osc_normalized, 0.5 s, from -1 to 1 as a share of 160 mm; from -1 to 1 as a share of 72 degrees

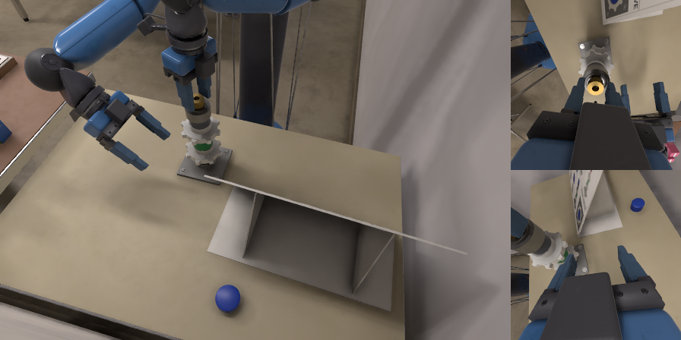R 503 -222 175, 23 73 -65, 95 -31 0, 79. L 411 -137 241, 0 0 -100, 83 -56 0, 40. Base. Camera 886 -16 689, -56 2 -83, -5 100 6

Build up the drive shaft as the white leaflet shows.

[0.000, 0.000, 0.000, 0.000, 0.000, 0.000, -0.67, -0.003, 0.002, -0.005, 0.001, -0.005, 0.793, 0.23, 0.000, 0.000, 0.000]
